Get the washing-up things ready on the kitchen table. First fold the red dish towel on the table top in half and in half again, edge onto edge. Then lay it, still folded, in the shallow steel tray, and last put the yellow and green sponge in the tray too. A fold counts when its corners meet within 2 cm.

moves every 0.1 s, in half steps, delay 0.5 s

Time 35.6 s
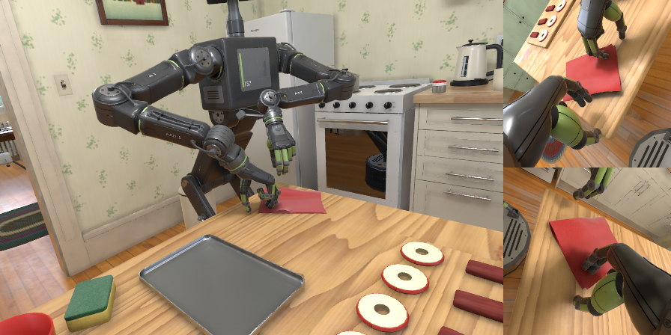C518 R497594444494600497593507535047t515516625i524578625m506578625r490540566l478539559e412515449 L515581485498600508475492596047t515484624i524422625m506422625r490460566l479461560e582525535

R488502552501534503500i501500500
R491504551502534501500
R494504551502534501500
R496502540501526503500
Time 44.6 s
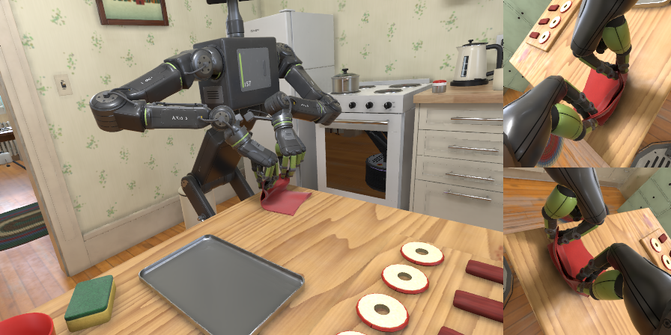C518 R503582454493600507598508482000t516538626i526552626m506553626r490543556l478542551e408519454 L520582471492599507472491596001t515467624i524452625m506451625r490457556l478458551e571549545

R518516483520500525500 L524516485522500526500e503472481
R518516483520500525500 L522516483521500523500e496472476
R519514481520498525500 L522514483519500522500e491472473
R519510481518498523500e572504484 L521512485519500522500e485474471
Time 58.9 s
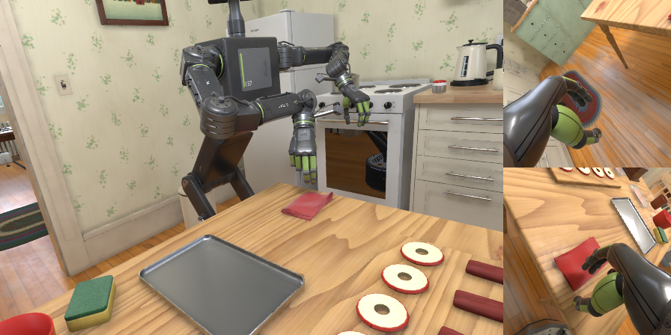C518 R537583463502600507478507403047t515516624i523578626m507578625r490540566l479539559e478530443 L593560533500600500452501588047t515484624i524422625m506422625r490460566l479461559e604497628

R504516490e503490495
R504514490
R504512490
R505510492501498498500
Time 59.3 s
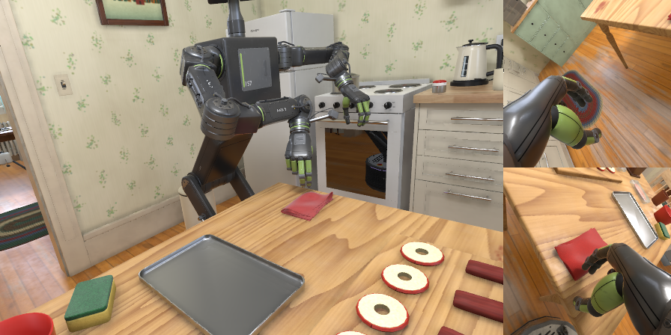C518 R535587467502600507478508403047t515516624i523578626m507578625r490540566l479539559e479531444 L593560533500600500452501588047t515484624i524422625m506422625r490460566l479461559e604497628

R505506492
R503504492500500500500
R502502497
hold
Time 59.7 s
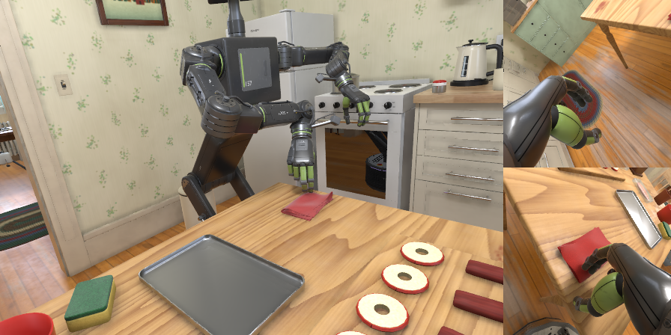C518 R536591465501600507478507403047t515516624i523578626m507578625r490540566l479539559e480529443 L593560533500600500452501588047t515484624i524422625m506422625r490460566l479461559e604497628

R498494499
R498484499
R499472497
R502464494e504476490
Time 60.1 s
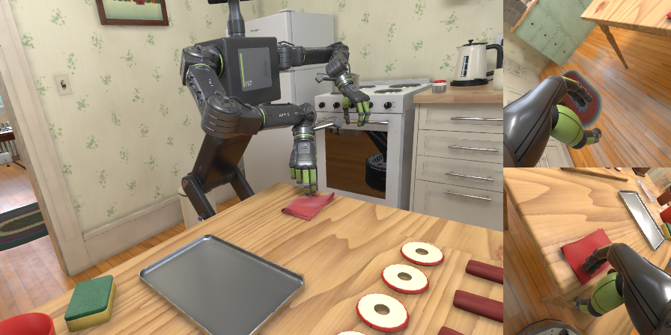C518 R537592463502600508479508403047t515516624i523577626m507578625r490540566l479539559e480530443 L593560533500600500452501588047t515484624i524422625m506422625r490460566l479461559e604497628

R506466487e509464487
R510476480e510464488
R509486482
R504492490
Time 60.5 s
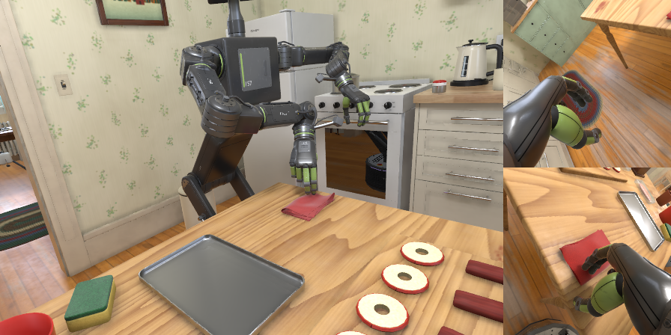C518 R538590463502600508479508403047t515516624i523577626m507578625r490540566l479539559e480529443 L593560533500600500452501588047t515484624i524422625m506422625r490460566l479461559e604497628

hold
hold
hold
R501516498
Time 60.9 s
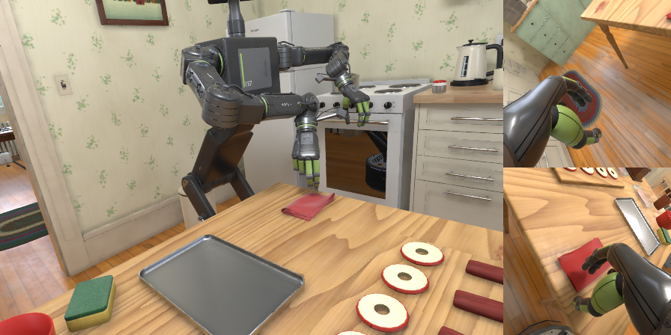C518 R540585460502600508479508403047t515516624i523577626m507578625r490540566l479539559e481523441 L593560533500600500452500588047t515484624i524422625m506422625r490460566l479461559e604498628

R507532497
R504534498
R500526500
R498520499
R502516504
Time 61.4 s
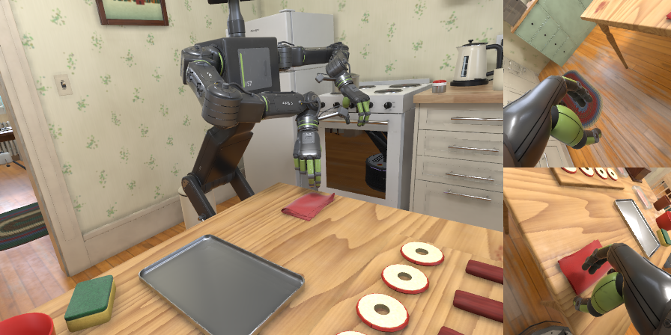C518 R540584460502600508479508403047t515516624i523577626m507578625r490540566l479539559e481522441 L593560533500600500452501588047t515484624i524422625m506422625r490460566l479461559e604498628

R514508519
R527502532498500499500
R528504534486500503500m500499500e554510530
R519508529472500506500e563510538
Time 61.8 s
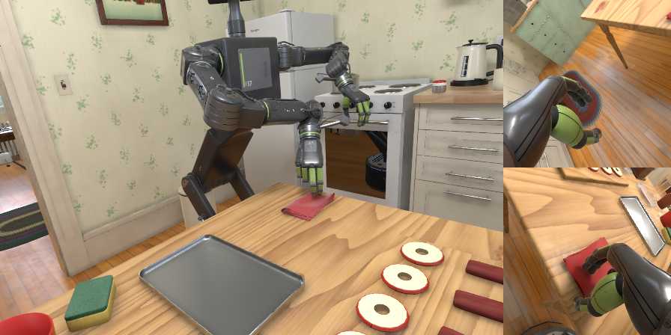C518 R541591459501600508479508403047t515516624i523577626m507578625r490540566l479539559e482525442 L593560533500600500452501588047t515484624i524422625m506422625r490460566l479461559e604498628

R514512523464500508500e565514544
R510514521462500507500e570504547
R510514521464500508500e582478550
R510514518464500508500i501499500m499498501e589462557
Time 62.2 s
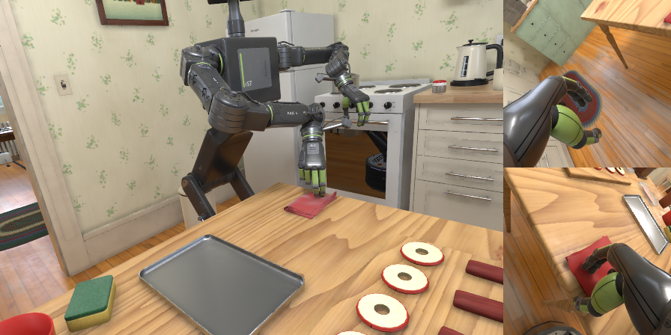C518 R543593461502600507479508403047t515516624i523578626m507578625r490540566l479539559e486527445 L593560533500600500452501588047t515484624i524422625m506422625r490460566l479461559e604498628

R507514514464500508500e586466567
R507514512464500508500e578476576
R504512509464500508500i500499499m500495499e568486584
R503510507467500507500m501494499e553496581
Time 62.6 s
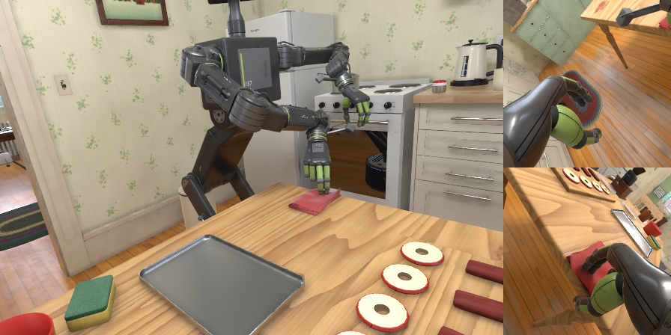C518 R548595466496598483479483404048t515516624i523578626m507579625r490540566l479539559e500529453 L593560534500600500452500588047t515484624i524422625m506422625r490460566l479461559e604498628

R501502503479500503500e530498553
R499496502
R498494499m500496499
Ri500501501m500498500
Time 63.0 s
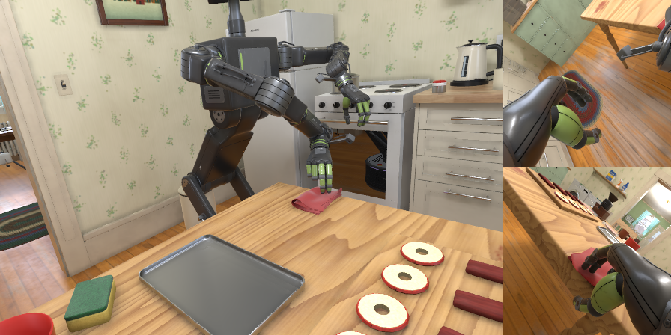C518 R550597468490590457481456412049t515516624i524578626m506581626r490540566l479539559e518522467 L593560534500600500452500588047t515484624i524422625m506422625r490460566l479461559e604498628

hold
Rm500500501
Rm500501500
R497498501
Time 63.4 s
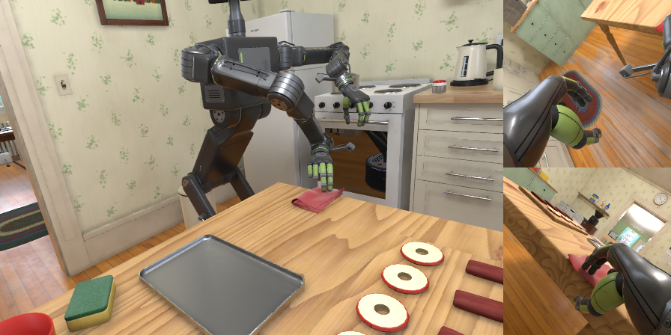C518 R551598469488581443483441421046t515516624i524577625m506576625r490540566l479539559e525521478 L593560534500600500452501588047t515484624i524422625m506422625r490460566l479461559e604497628

Rt500505500i500494499m500494499
R497494498499500502500i500494500m500495500
R496492495497502501500t500505500i500495500m500495500e505492503
R494492494t500504500i500496500m500495500
R496494495500500500500t500504500i500495500m500495500
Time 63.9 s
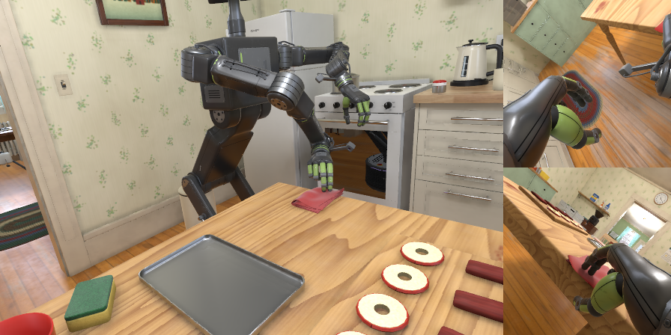C518 R551598469488581443483442421046t515516624i524578626m506576626r490540566l479539559e525521477 L593560534500600500452501588047t515484624i524422625m506422625r490460566l479461559e604497628

R497494493t500504500i500495500m500495500
R497494493t500504500i499495500m500495500
R495492492t500504500i499495500m500495500
R497492493t500504500i500495500m500495500
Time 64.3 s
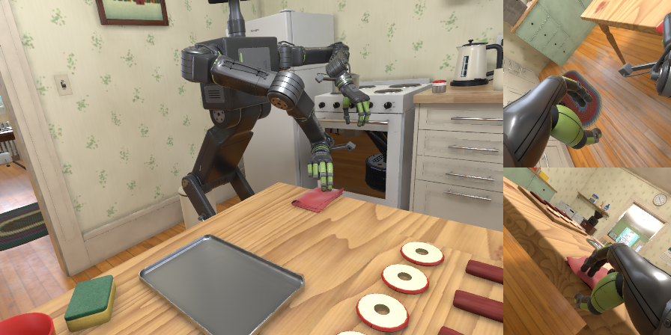C518 R550597468487581442483441421037t515520624i524573625m506571625r490540566l479539559e525520477 L593560533500600500452501588047t515484624i524422625m506422625r490460566l479461559e604497628

R497492493t500504500i500495500m500495500
R496492495t500504500i500495500m500495500
R496490495t500505500i500495500m500495500
R496488495t500505500i500495500m500494500
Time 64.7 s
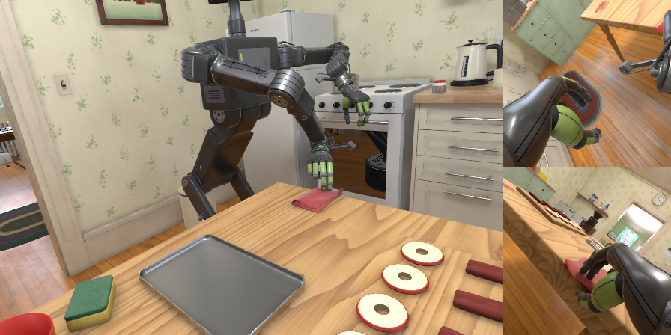C518 R550596467487581442483441421026t515525624i524567625m506565625r490540566l479539559e525519476 L593560533500600500452501588047t515484624i524422625m506422625r490460566l479461559e604498628

R496486495t500505500i500494500m500494500
R498484496t500505500i500494500m500494500e504484498
R498484496t500505500i500494500m500494500e506484502
R497484498t500506500i500493499m500494499e504488500
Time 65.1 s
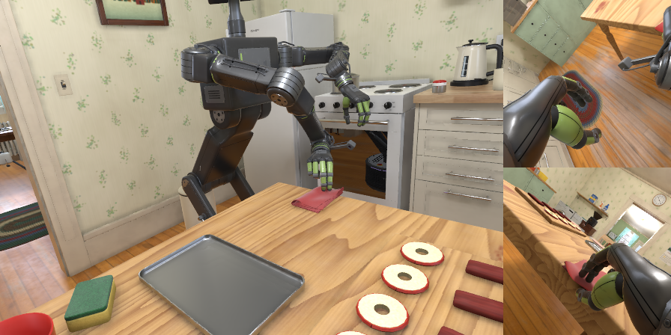C518 R550595466487581442483441421016t515529624i524561625m506559625r490540566l479539559e525518475 L593560533500600500452501588047t515484624i524422625m506422625r490460566l479461559e604498628

R492480495t500507499i499493498e502482494
R488474490t500507498i499495498m499495497e500472488
R480462480t500514496i498494498m498492496r500500498l500500499e495462478
R471454472t501519494i497492497m498489495r500500497l501500497e487454465
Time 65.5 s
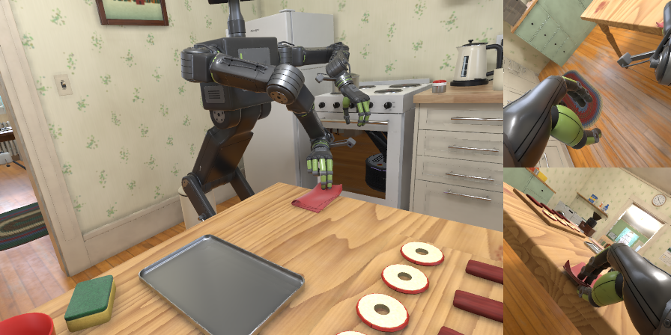C518 R550592464487581442483441421004t515534625i524554626m507552626r490540566l479539559e525515474 L593560533500600500452501588047t515484624i524422625m506422625r490460566l479461559e604498628

R459450460t502521493i497492497m499489494r500500497e477450454
R452448453503500499500r500500497l501501497e466446445
R446444447m498489494r500500497
R446442444506500499500r500500497l500500498
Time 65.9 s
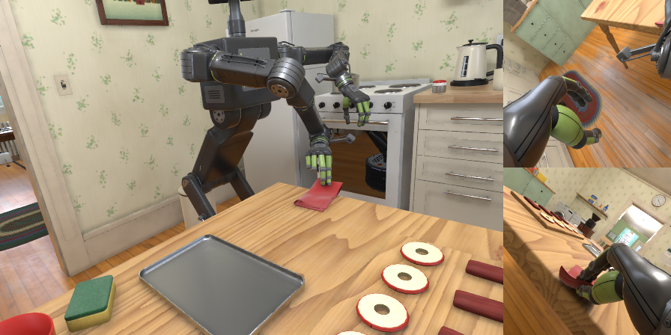C518 R549588463487581442483441421001t515534626i524550625m507551627r490540566l479539559e525510472 L593560534500600500452500588047t515484624i524422625m506422625r490460566l479461559e604498628

R444436443506502499500r500500497l500500498
R448440448506502499500l500500498
R467462470r500501497l500501498e453470465
Rl500501498e481496485
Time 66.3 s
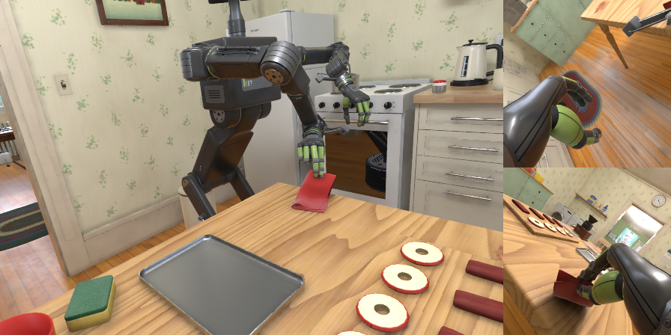C518 R541578455487581443483442421000t516534626i524550625m509550627r490540563l479539556e520500462 L593560533500600500452501588047t515484624i524422625m506422625r490460566l479461559e604497628

hold
Rr500501499l500501499
hold
Rr499501499l500501499
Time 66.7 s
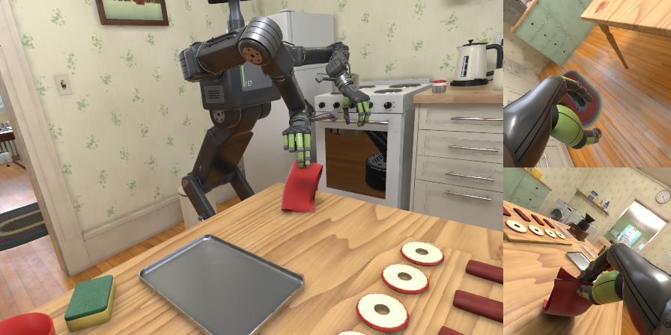C518 R530565444488584447482445418001t515534626i524550625m507550627r490540559l479540554e507486450 L593560533500600500452501588047t515484624i524422625m506422625r490460566l479461559e604497628

Rr499501499
R497498498500498500500
R490478486500488500500r500501500
R478454472503476499500
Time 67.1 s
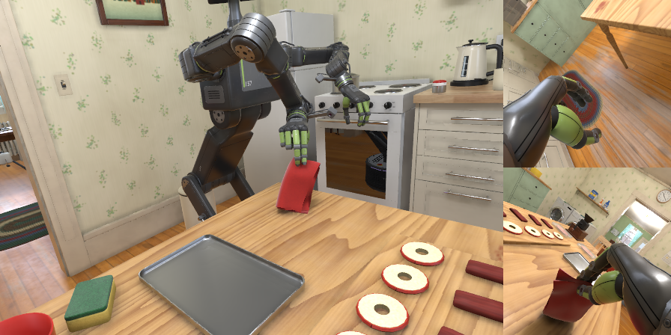C518 R529564443488584447482445418001t515534626i524550625m507550627r490541557l478541552e505485448 L593560534500600500452501588047t515484624i524422625m506422625r490460566l479461559e604498628

R469452466503468499500
R469462466503466499500
R471476467503464499500e418462472
R473484468504464500500e390492461
R473492468504466500500e362522452
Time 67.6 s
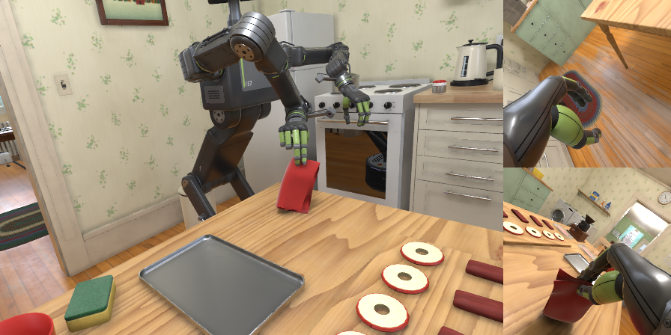C518 R528562441490584446485445418001t515534626i524550625m507550627r490542556l478542551e503483447 L593560533500600500452500588047t515484624i524422625m506422625r490460566l479461559e604498628

R471494467503466499500e341540460
R470494465503464499500e326548479
R472496463503464499500e317550500
R474494459501464498500e320550522
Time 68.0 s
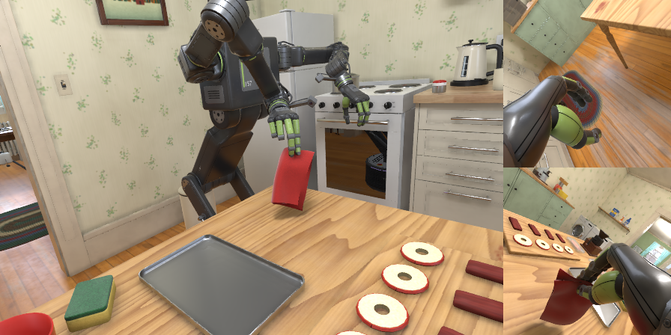C518 R523554434503585448506447415001t515534626i524550625m507550627r490543556l478542551e487471442 L593560533500600500452501588047t515484624i524422625m506422625r490460566l479461559e604497628

R474494455501464498500e334552544
R472496451502466501500e349556558
R473496449502464501500e370562566
R472498447502464501500
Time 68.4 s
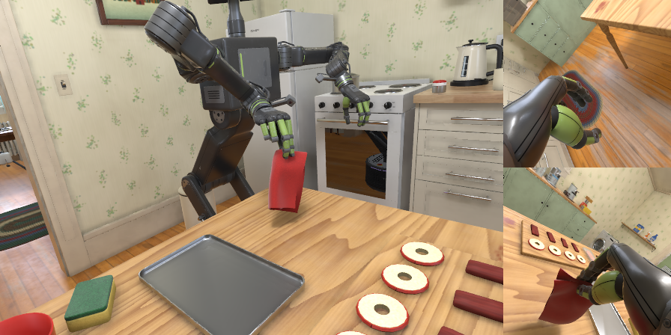C518 R518553427515587453528451418001t516534626i524550625m507550627r490543556l478542551e455478434 L593560533500600500452501588047t515484624i524422625m506422625r490460566l479461559e604498628

R472498447503464499500
R473498442503464499500
R472496437503466499500e474510522
R477494447500476500500
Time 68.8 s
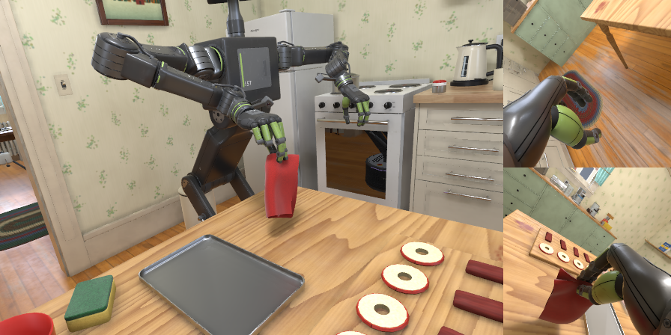C518 R513553418526588460549452427001t516534626i524550626m507550627r490543556l478542551e420489442 L593560533500600500452501588047t515484624i524422625m506422625r490460566l479461559e604497628

R488494464498486499500
R493498477500492500500
R494496480500494500500
R494496480500494500500
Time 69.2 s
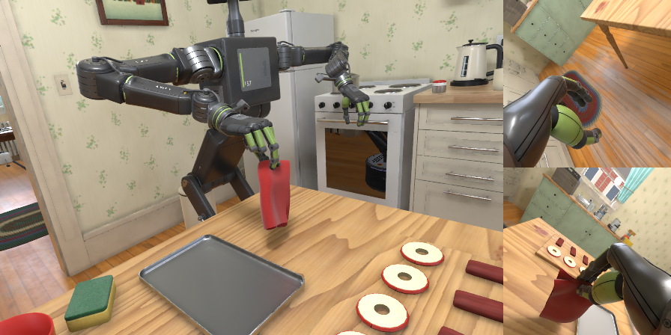C518 R507553407534589469567454442001t516534626i524550626m507550627r490543556l478542551e403499454 L593560533501600500452501588047t515484624i524422625m506422625r490460566l479461559e604497628

R494498480501494503500
R492498479
R492496479500496500500
R493496477500494500500
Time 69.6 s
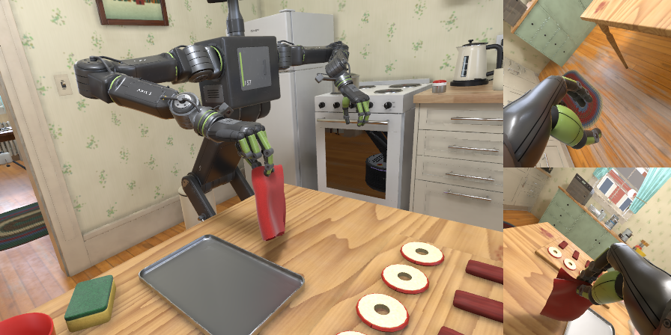C518 R504553398538589475574454451001t516534626i524550626m507550627r490543556l478542551e403498454 L593560533501600500452501588047t515484624i524422625m506422625r490460566l479461559e604497628

R492496471499494502500
R491496466499494502500
R491498461502494501500e517502485
R491498461502496501500e520504484
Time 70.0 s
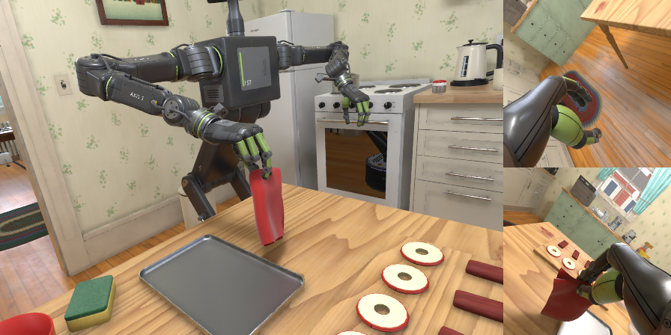C518 R502553394538590477576456453001t516534626i524550626m507550627r490543556l478542551e404497453 L593560533501600500452501588047t515484624i524422625m506422625r490460566l479461559e604497628

R490496453501494503500
R485494431501492503500
R482496413501490503500
R481496407500490504500
